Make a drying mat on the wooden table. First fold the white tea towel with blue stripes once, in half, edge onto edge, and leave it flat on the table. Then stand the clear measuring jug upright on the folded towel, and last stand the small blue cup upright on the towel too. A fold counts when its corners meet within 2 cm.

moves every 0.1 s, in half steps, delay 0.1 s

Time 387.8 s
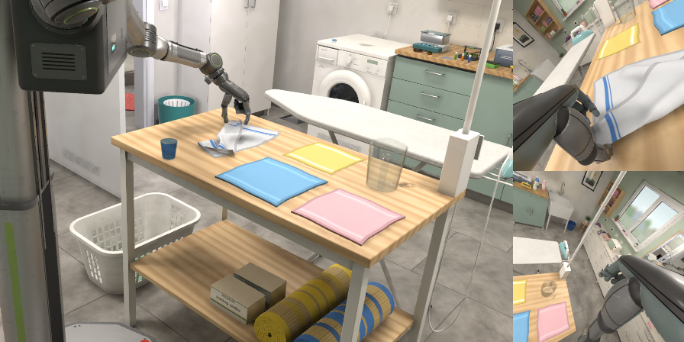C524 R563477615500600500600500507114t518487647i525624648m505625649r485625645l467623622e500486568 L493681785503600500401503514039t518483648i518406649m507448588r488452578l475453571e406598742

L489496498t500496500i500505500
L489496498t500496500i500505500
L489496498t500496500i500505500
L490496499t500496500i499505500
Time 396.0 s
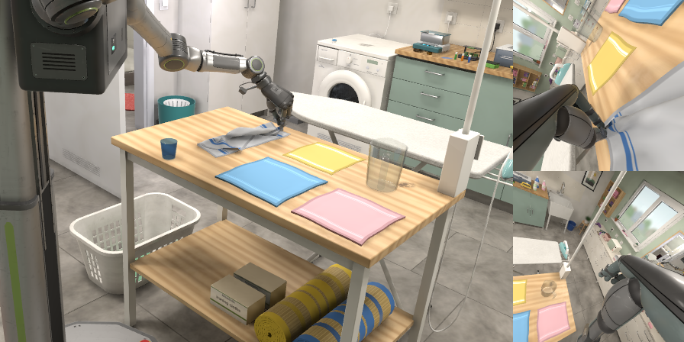C524 R563477615500600500600500507114t518487647i525624648m505625649r485625645l467623622e500486568 L539675768521593531417500556000t518455648i520438650m508447575r488449567l474450560e436605730

hold
hold
L488478505
L478458513
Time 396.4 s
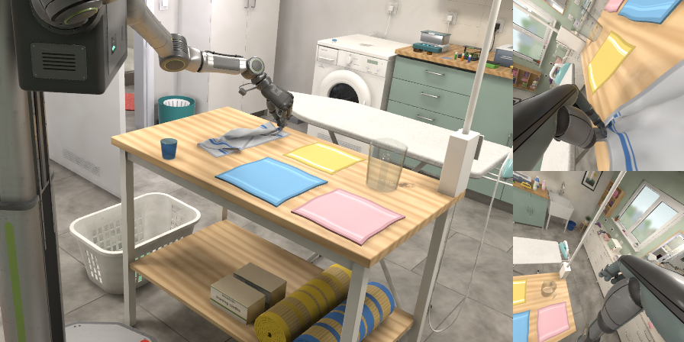C524 R563477614500600500600500507114t518487647i525624648m505625649r485625645l467623622e500486568 L538675768521593531417500556000t518455648i520438650m508447575r488449567l474450560e435605730

L466440521
L461432524
L457434529
L453440533
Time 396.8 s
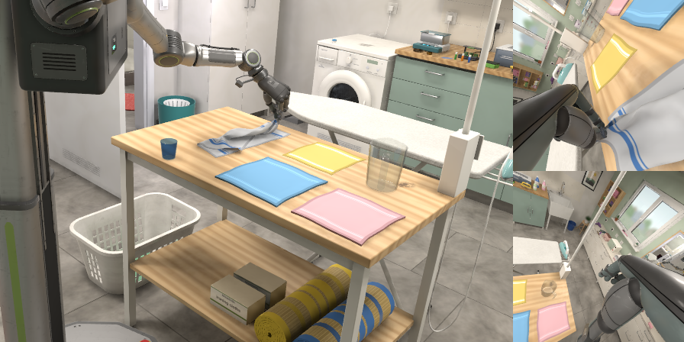C524 R563477615500600500600500507114t518487647i525624648m505625649r485625645l467623622e500486568 L534667772521593532417500556000t518455648i520438650m508447575r488449567l474450560e429602735

L449452541
L444464547
L445486548
L452508543
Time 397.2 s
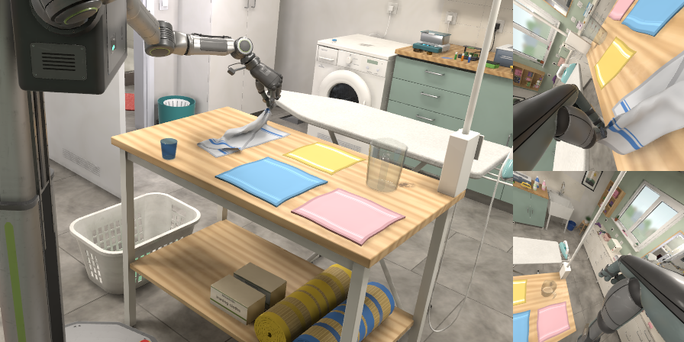C524 R563477615500600500600500507114t518487647i525624648m505625649r485625645l467623622e500486568 L524658780521593531417500556000t518455648i520438650m508447575r488449567l474450560e419594743

L474536527
L495556509
L522562484
L536554468
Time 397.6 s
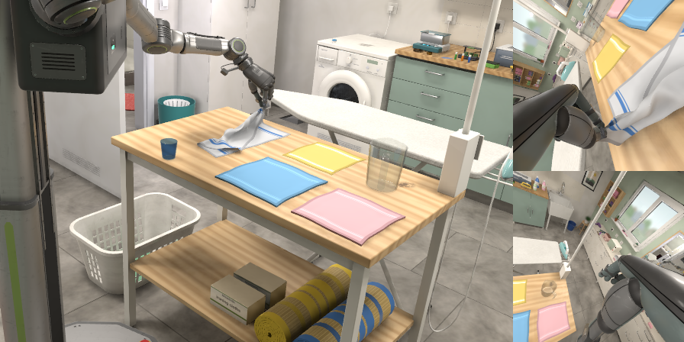C524 R562477615500600500600500507114t518487647i525624648m505625649r485625645l467623622e500486568 L520665785521593531417500556000t518455648i520438650m508447575r488449567l474450560e422597740

L548544454
L549536450
L545528451
L539520457
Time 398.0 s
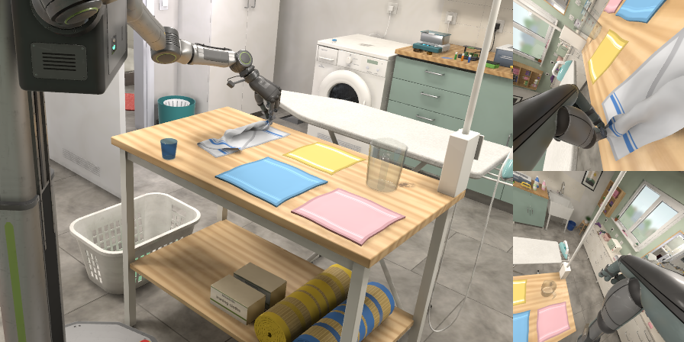C524 R563477614500600500600500507114t518487647i525624648m505625649r485625645l467623622e500486568 L528673779521593531417500556000t518455648i520438650m508447575r488449567l474450560e428601736

L525510471
L513502485
hold
hold
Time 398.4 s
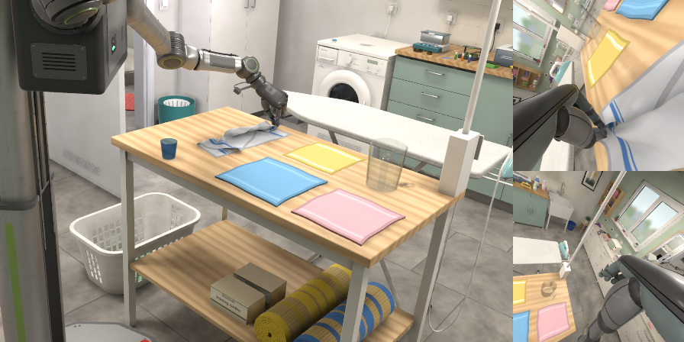C524 R563477615500600500600500507114t518487647i525624648m505625649r485625645l467623622e500486568 L534677774521593531417500556000t518455648i520438650m508447575r488449567l474450560e433603732

hold
hold
L507490495
L517484493
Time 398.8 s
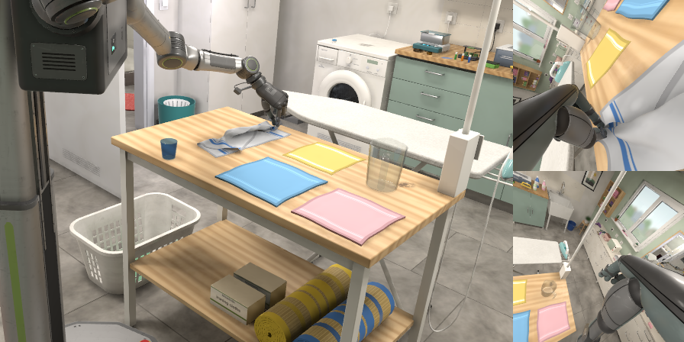C524 R563477615500600500600500507114t518487647i525624648m505625649r485625645l467623622e500486568 L534677774521593531417500556000t518455648i520438650m508447575r488449567l474450560e434603732

hold
L507490495
hold
hold
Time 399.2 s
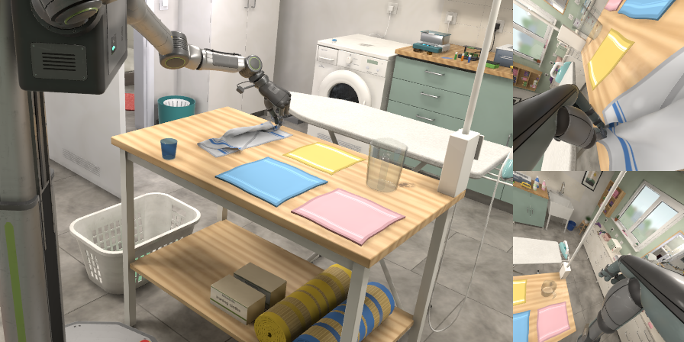C524 R563477614500600500600500507114t518487647i525624648m505625649r485625645l467623622e500486568 L536675773521593531417500556000t518455648i520438650m508447575r488449567l474450560e436603731

hold
L500496494t505459480
L501496493t503472487i505527486m500501503r500501502l501501502
L505496491t501499497i501499497m500501507r500501505l501501503
